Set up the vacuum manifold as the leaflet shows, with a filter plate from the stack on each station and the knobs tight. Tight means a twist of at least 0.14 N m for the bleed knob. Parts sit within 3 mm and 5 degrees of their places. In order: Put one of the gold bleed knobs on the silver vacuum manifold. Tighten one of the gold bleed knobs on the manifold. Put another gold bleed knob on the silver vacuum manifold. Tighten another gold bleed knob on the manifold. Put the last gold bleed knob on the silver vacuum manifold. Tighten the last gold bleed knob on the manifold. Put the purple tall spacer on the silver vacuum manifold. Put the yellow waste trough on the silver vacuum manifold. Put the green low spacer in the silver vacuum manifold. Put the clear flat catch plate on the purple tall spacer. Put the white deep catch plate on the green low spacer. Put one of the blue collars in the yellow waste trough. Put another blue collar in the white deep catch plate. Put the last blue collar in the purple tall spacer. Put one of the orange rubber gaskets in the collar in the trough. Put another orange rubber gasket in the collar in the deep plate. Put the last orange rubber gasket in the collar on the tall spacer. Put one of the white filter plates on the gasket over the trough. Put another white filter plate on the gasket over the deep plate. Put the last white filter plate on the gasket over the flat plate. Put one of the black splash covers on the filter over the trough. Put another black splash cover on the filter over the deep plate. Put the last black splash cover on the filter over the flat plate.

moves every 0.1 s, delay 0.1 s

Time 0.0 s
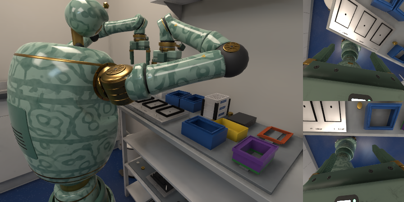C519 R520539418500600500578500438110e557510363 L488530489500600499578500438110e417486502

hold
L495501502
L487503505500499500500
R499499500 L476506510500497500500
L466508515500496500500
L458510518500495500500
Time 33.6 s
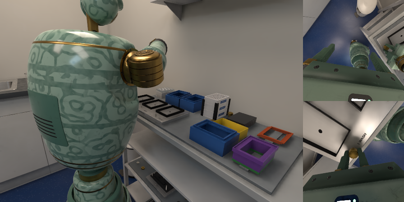C519 R468588504499600499486499401026e512505455 L417549523500600500597500474110e349505503

hold
R500500500500500500510
hold
R500500499500499500500
R500499500502483500500
R501499501502461499500
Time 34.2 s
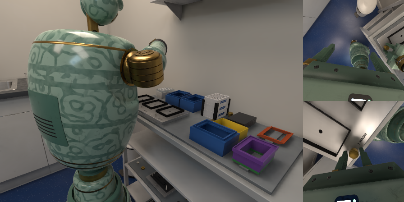C519 R468588505500600499486499401036e512505455 L417549523500600500597500474110e349505502

R501499501500449499500
R500499500499446499500
R500500500500446499500
R500500499500446499500
R500500499499445499500
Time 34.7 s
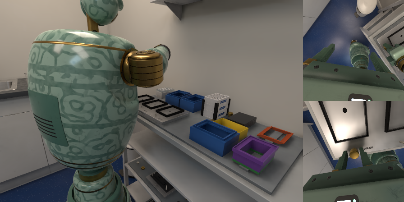C519 R468588505500600501569501428036e517512455 L417549523500600500597500474110e349505502

R500500499499445499500
R500500500500445499500
R500500499500446499500
R500500499499446499500
R499500499499446499500
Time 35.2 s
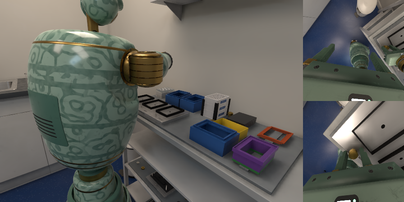C519 R469588505500600501597500525036e519521455 L417549523500600500597500474110e349505502

R499500500500445499500
R500500499500445499500
R500500499500445499500
R500500500500445499500
R500500500500446499500
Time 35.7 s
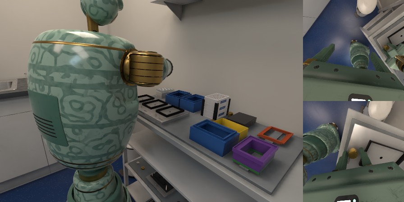C519 R468588505500600501527499596036e520529454 L417549523500600500597500474110e349505502

R500500499499446499500
R500499499499445499500
R499499499500446499500
R499500499500446499500
R500500500500445499500
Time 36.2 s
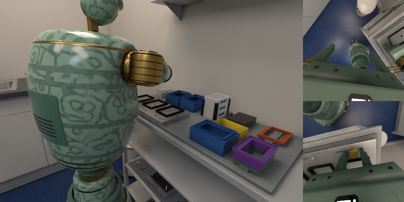C519 R469588505500600501431499572036e519535453 L417549523500600500597500474110e349505502

R500500500500445500500
R500500499500445500500
R500500499500445499500
R499500499500445499500
R499499499499445499500
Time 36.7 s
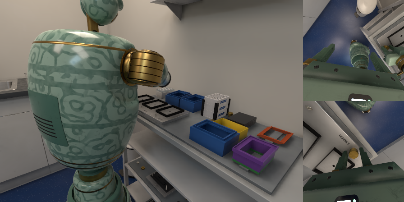C519 R469588505500600501403500476036e518541452 L417549523500600500597500474110e349505502

R500499500499446499500
R500500500500445500500
R500500499500445500500
R500499499500461499500
R500500499500482499500
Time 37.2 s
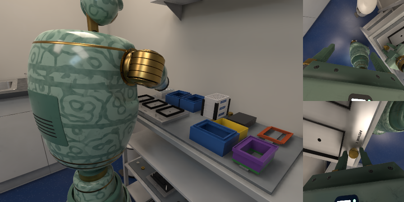C519 R469588505499600501472501404036e515546451 L417549523500600500597500474110e349505502

hold
R500500500500500500500
hold
R500499500500500500477
hold
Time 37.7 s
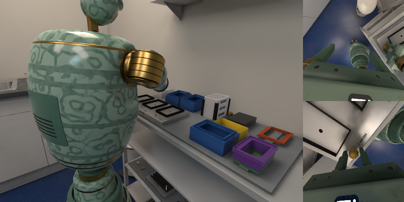C519 R468588505500600501488501401036e515546451 L417549523500600500597500474110e349505502

hold
R500499500
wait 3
Re504493501
Re507487503
Re506488503
hold
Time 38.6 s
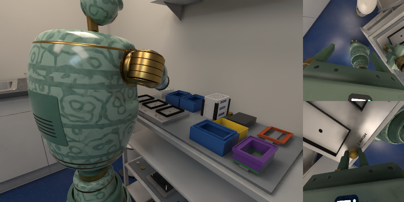C519 R468588505500600501488501401026e516544452 L418549523500600500597500474110e349505503

hold
R500499500501522500500
R500499500501544501500
R500499500501551501500
R500499500501552500500
